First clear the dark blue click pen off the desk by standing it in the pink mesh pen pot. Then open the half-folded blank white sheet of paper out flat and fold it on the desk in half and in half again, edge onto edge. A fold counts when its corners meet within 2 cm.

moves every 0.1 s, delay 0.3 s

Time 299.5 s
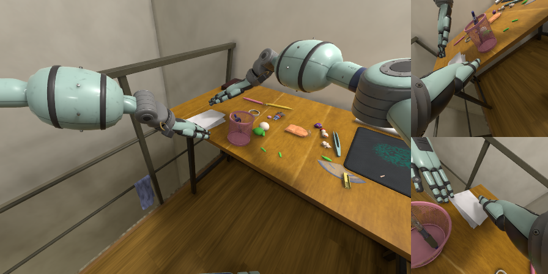C539 R530584396500600492411503546027t555604574i526639602m504653602r483641601e582529313 L487595355499600499430499429026t555396574i527356596m505354611r482356598e401521299

L493482504500485500500m500496495
L492482504500483500500m500498497
L492482504500482500500m500499498e508490501
L494485503500485501500e510490502
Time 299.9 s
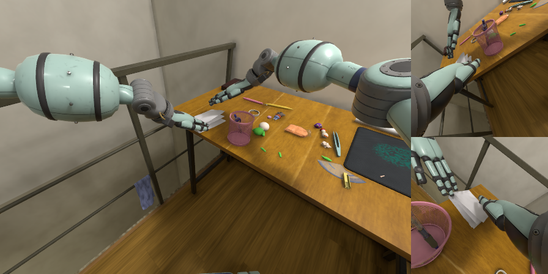C539 R530584396500600492411503546027t555604574i526639602m504653602r483641601e582529313 L486588357499600499438499421029t555396574i527356596m505348604r482356598e401517297

L496489502500490501500
L497494501500494500500
hold
hold
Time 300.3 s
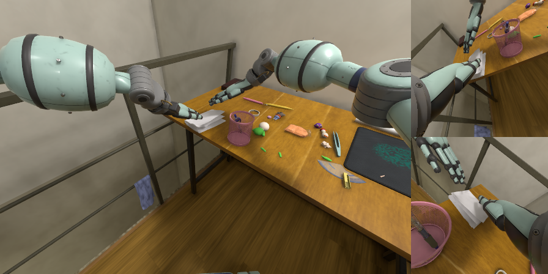C539 R530584396500600492411503546027t555604574i526639602m504653602r483641601e582529314 L483582359499600498458498409030t555396574i527356596m505347602r482356598e403511296

hold
R499502497
R496505498
R492510499
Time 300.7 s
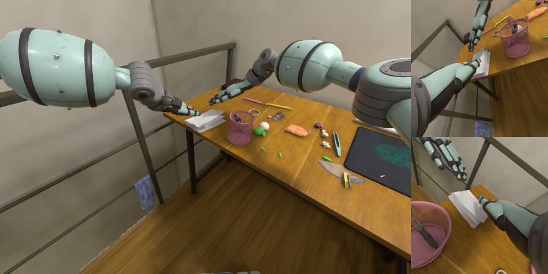C539 R530584396500600492411503546027t555604574i526639602m504653602r483641601e582529314 L482581359500600498461498408030t555396574i527356596m505347602r482356598e402511296

R490514499
R492515498
R495514498
R497512497
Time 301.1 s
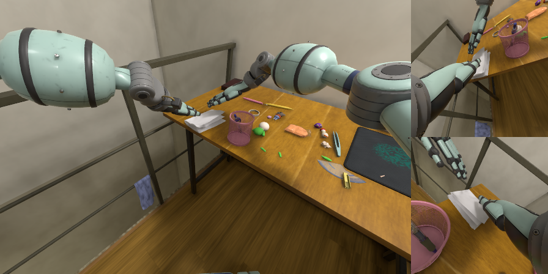C539 R527589397500600492411503546027t555604574i526639602m504653602r483641601e579531315 L482581359500600498461498408030t555396574i527356596m505347602r482356598e403511296

R499510496
R501508496
R501509496
R501508496
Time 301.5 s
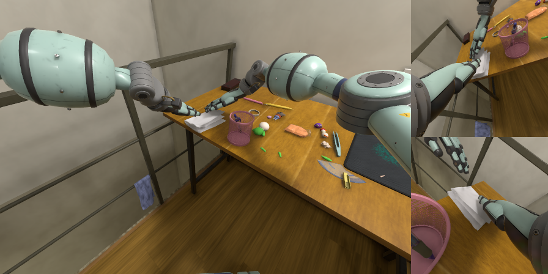C539 R525594398500600492411503546027t555604574i526639602m504653602r483641601e578534315 L482581359500600498461498408030t555396574i527356596m505347602r482356598e403511296

R500507496
R500506496
R500507496
R501507496
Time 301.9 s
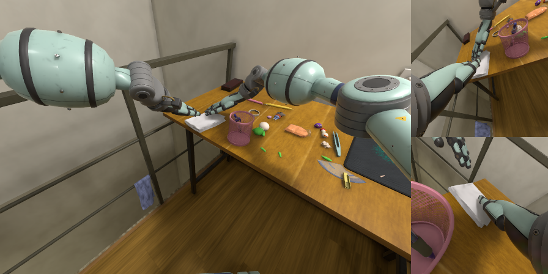C539 R525598397500600492411503546027t555604574i526639602m504653602r483641601e578536315 L482581359500600498461498408030t555396574i527356596m505347602r482356598e403511296

R501508496500499499500
R501509496
hold
R501508495
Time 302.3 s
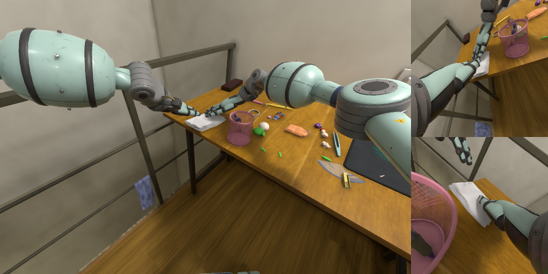C538 R525600398498600494411502546028t555604574i526639602m504655600r483643600e578538316 L482581360500600498461498408030t555396574i527356596m505347602r482356598e402511296

hold
hold
hold
hold
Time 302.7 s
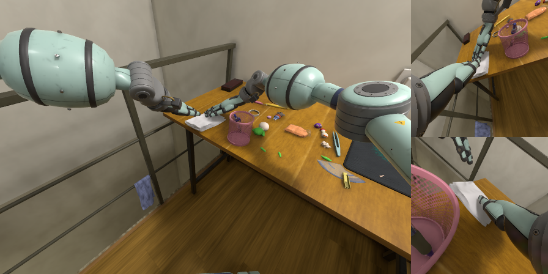C538 R525600398497600495411500546029t555604574i526640601m505655599r484644599e579538316 L482581360500600498461498408030t555396574i527356596m505347602r482356598e402511296

R500505495
R500503495
R501501495
R501498495
R500495495
R500492495
